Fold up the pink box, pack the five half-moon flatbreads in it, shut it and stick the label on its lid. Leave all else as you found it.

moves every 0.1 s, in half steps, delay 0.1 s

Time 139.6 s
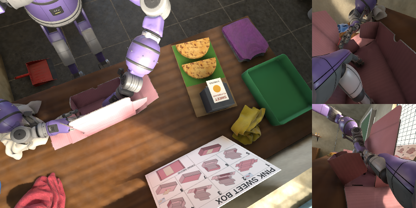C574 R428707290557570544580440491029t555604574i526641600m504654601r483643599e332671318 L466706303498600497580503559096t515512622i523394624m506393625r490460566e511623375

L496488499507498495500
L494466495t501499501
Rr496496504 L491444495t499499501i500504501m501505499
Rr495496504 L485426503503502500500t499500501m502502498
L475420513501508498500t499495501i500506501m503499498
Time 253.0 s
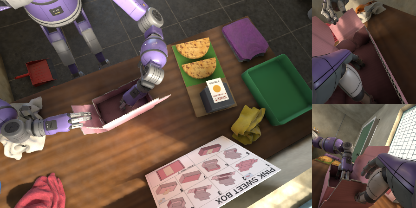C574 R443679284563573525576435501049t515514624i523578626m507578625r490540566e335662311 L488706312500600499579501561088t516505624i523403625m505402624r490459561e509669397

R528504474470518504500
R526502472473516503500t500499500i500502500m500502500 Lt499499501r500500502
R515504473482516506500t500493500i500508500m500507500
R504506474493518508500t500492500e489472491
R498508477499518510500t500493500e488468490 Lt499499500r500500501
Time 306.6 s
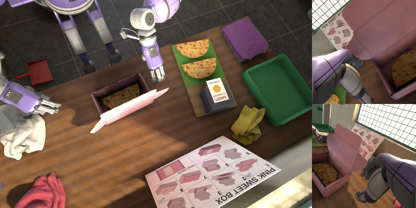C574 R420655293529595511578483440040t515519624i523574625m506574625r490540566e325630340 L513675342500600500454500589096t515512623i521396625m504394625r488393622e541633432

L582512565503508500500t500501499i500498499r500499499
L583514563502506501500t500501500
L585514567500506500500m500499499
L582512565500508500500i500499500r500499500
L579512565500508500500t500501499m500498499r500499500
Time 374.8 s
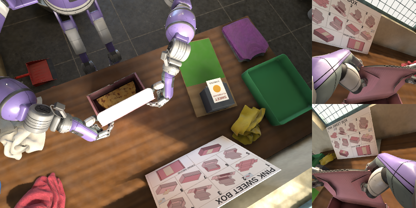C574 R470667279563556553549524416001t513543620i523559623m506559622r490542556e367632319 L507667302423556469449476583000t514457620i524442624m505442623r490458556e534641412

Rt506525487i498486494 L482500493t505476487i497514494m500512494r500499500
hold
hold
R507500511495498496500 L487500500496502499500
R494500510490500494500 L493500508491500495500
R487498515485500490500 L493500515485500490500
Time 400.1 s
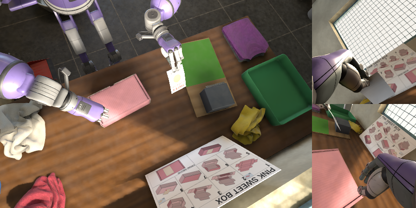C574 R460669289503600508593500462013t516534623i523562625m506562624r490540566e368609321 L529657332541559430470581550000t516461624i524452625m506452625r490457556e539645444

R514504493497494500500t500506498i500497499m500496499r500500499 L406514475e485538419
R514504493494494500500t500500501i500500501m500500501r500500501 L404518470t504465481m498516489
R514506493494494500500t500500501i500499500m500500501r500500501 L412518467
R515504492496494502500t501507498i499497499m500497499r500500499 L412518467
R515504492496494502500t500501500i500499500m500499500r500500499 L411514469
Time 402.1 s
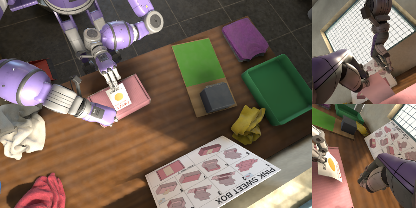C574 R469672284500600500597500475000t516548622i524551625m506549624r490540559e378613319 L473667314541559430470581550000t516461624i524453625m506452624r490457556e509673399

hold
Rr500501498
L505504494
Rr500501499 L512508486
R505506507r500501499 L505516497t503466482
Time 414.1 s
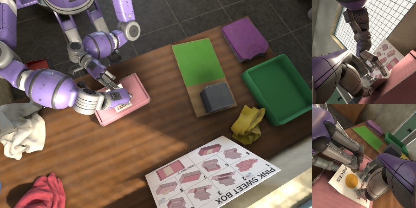C574 R478688306500600500588500547025t516527624i524567625m506567625r490540566e390629319 L469681320572556458466580550035t517480625i524430625m506431625r490460566e481691402

R498514499 L492498509e491508508
L494496510t496499499e487510512
Ri499501501 L494496510e485510511
Rt497500500m500501501 L496500505t500499500e491506508
Lt501498500
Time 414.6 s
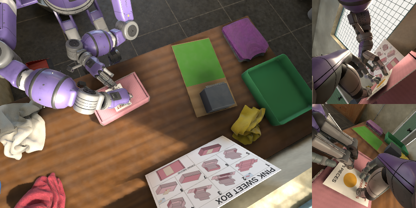C574 R477687306500600500588500547024t516527624i524567625m507566625r490540566e390629319 L467681323571556458466580550034t513479624i524430625m506431625r490460566e479693405

Ri500501500 Lt502496500
Rt497500500i500501500m499501501
hold
Rm499502501
Rm500502501 L503502497
Rt497500500
hold
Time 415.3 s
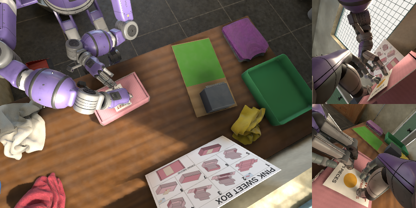C574 R477688306501600500588500547024t516527624i523567625m506566625r490540566e390629319 L467681322571556458466580550030t515476624i524430625m506431625r490460566e479693405

hold
L515472510
Rt496500499 L531444522500502503500
Rm500503501 L552448526498508506500
Rt496500500 L570462526498510509500e570494531
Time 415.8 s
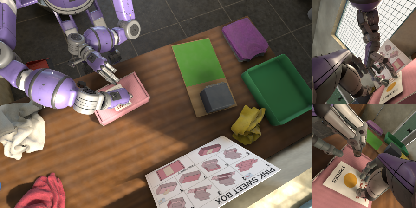C574 R477688306501600500588499547024t514527624i524567625m506566625r490540566e390629319 L474672326569557456466580550030t515476624i524430625m506431625r490460566e485692407

L583474526498512509500e583490545
Rt500499500m500501501 L585482523498514509500e584488556
Rt501504500i500498500m500498500r500500499 L584484522497514510500e580482563
Rt502506499i500496499m500497499r500500497 L585484520497514510500
L584486519498514511500
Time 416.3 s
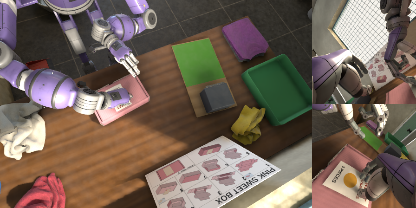C574 R478688306501600500588500547023t514528624i524566625m506565625r490540565e390629319 L496667333557562446465577553030t515476624i524430625m506431625r490460566e507688422

Rt501505499i500498499r500500497 L584484519498514511500
Rt501502500m500501501r500500497 L588482520497514510500
Rt501501500i500501501 L585484520498514509500
Rt501500500i500502501m500502501r500501499 L558488515499510507500
L530494508
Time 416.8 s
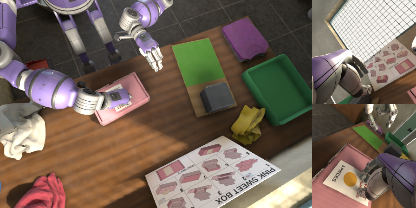C574 R477688306500600499588500547020t515529624i524563625m506563624r490540561e390629319 L516662338544566439465575556030t515476624i524430625m506431625r490460566e524675442

Rr500500501 L517498502499502502500
Rt500500501r500500502 L517498502499502502500
L519498503499502502500
Rm500502501r500500502 L501494493499508502500e534450500
Rt500499500 L493494489499510502500e563394494
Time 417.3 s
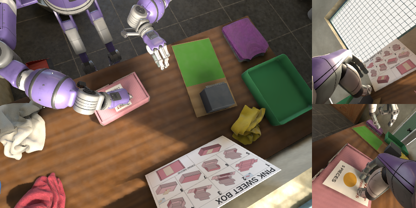C574 R477688306500600499588500547021t515529624i524565625m506565625r490541563e390629319 L519661338540566436466575556030t515476624i524430625m506431625r490460566e529668445

L519502506499500502500e564366502
Rr500500501 L532506515e538406517
L521504510502496501500e512464510
L504502501
hold
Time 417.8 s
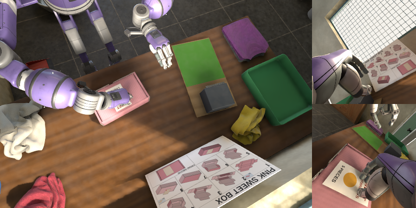C574 R478688306500600500588500547021t515528624i524565625m506564625r490541564e390629319 L523662339541566437465575556030t515476624i524430625m506431625r490460566e538649446

hold
R497494500502498501500
R496480502502496501500
R491478513t500499500i500501500m500502500r500500502
R484490528i500501500e471482497
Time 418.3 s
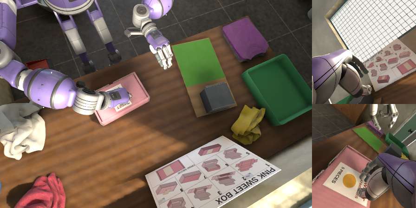C574 R477685307500600500588500548023t515528624i524566625m506566625r490541565e389628319 L523662339541566437465575556030t515476624i524430625m506431625r490460566e538649446

R481504528m500501500
R485510527
R491514516
R495516506
R499516502
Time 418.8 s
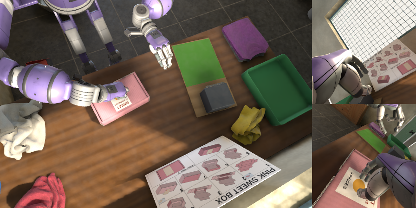C574 R473687313500600500588500548025t514527624i524566625m506567625r490541566e384627318 L523662339541566437465575556030t515476624i524430625m506431625r490460566e538649446

R500514500
hold
Rt501500501
R498494499
R499480502
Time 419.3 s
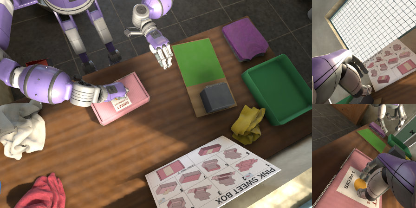C574 R473688313500600500588500548024t515527624i524566625m506567625r490541566e384627318 L523662339541566437465575556030t515476624i524430625m506431625r490460566e538650446

R492478512
R484490525
R480504530
R482510527e476494500
R490512515
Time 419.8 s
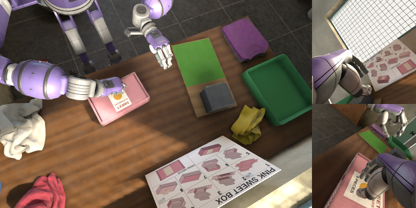C574 R469686318500600500588500548025t515527625i524566625m506567625r490541566e379625318 L523662339541566437465575556030t515476624i524430625m506431625r490460566e538649446

R498512506
R499516502500498500500
R500516500
hold
hold
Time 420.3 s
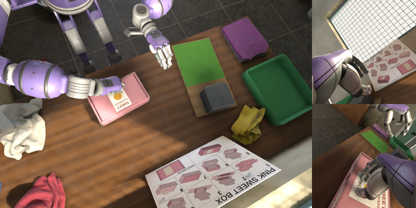C574 R469688319500600500587500549025t516527625i524566625m506567625r490541566e378626318 L523662339541566437465575556030t515476624i524430625m506431625r490460566e538649446

R500510500t499500499
hold
R498502499500502500500t499498499i500502500m500502500
R492466493501506498500t498498500m501503501
R485428487504512498500t499496500i500504500m501505500e472460502
R471424478504522498500m500503500
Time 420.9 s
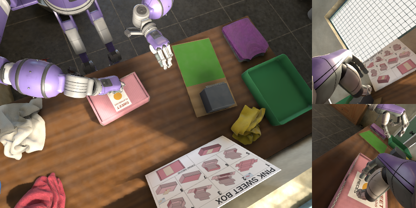C574 R467681318501600501589499545030t514524624i524569625m507570625r490541566e375622318 L523662339541566437465575556030t515476624i524430625m506431625r490460566e538649446

R461446472505530497500t501497500i500503500m500503500
R456466465505534497500i500503500
R456474465505534497500t501497500i500503500m500503500
R455474467505534497500i500503500
R456474468505534497500t500497500m500503500
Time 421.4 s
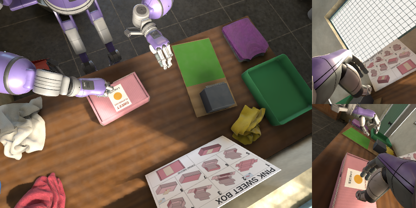C574 R456670309505600505599495515038t515520624i524574625m507574625r490541566e360617321 L523662339541566437465575556030t515476624i524430625m506431625r490460566e538649446

R455474467507536495500t500497500i500503500m500503500e446484520
R455474467507534495500t500497500i500503500
R453476465507532495500t500496500i500504500m500503500
R450478463508534494500
R447482460509534492500t500496500i500503500m500504500
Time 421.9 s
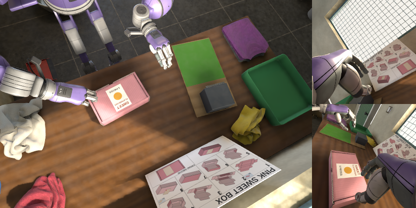C574 R444663300512599509598490482047t515516624i524578625m507578625r490541566e345615326 L523662339541566437465575556030t515476624i524430625m506431625r490460566e538649446

R447484460508532491500m500502500
R450484460509532489500t500496500i500504500m500504500
R452486461509532489500t500498500i500502500m500502500e459502526
R449486461509532489500t500496500i500504500m500504500e464502524
R452488464509528489500e468506522
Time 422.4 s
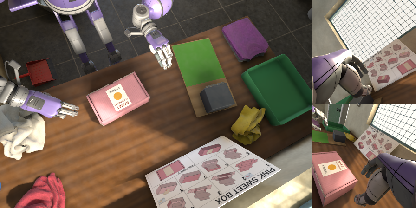C574 R430659289525596512586483452055t515512624i524582625m507582625r490541566e334617333 L523662339541566437465575556030t515476624i524430625m506431625r490460566e538650446

R470494477507518495500
hold
R500500500500500500500
hold
hold
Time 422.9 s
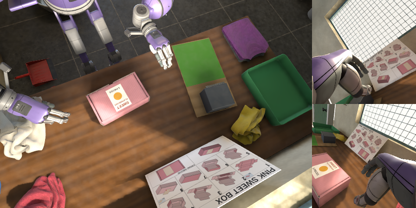C574 R426658286529595512582483445060t515509624i524584625m507584625r490541566e331617335 L523662339541566437465575556030t515476624i524430625m506431625r490460566e538649446

Rt500498500i500502500m500502500 Lt500504500i500497500m500496500
Rt500493500i500507500m500507500 Lt500510500i500491500m500490500
Rt500487500i500513500m500513500 Lt500515500i499486500m500485500
Rt500484500i500516500m500516500 Lt500517500i499483500m500483500
Rt500485499m500516500 Lt500518500i500482500m500483500
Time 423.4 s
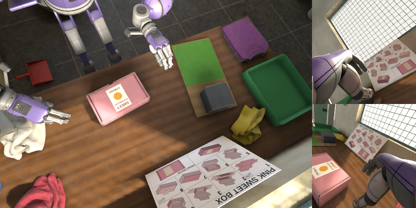C574 R426658286528595512582483445084t515497624i524597626m507596626r490541566e331617335 L523662339541566437465575556058t515489624i524417625m506416625r490460566e538649446

Lt500518500i500482500m500482500
Ri500504499 Lt500517499i500483499m500483500
hold
hold
hold
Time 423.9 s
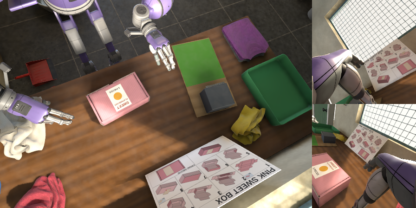C574 R426658286528595512582483445096t515488623i524606624m507607625r490541566e331617335 L523662339541566437465575556096t515512623i524394624m506394625r490460566e538649446

Lt500501500
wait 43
L499500502
hold
hold
hold
hold
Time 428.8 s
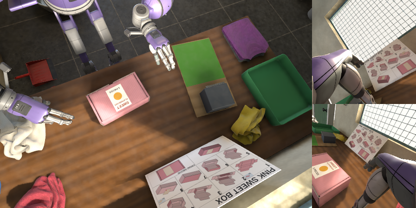C574 R426658286528595512582483445096t515488623i524606624m507607625r490541566e331617335 L523662339541566437465575556096t515512623i524394624m506394625r490460566e538649446

hold
hold
hold
hold
hold
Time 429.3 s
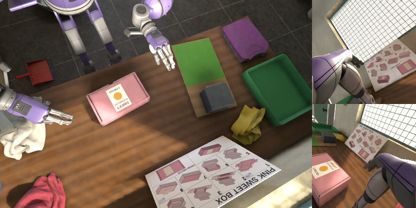C574 R426658286528595512582483445096t515488623i524606624m507607625r490541566e331617335 L523662339541566437465575556096t515512623i524394624m506394625r490460566e538649446

done
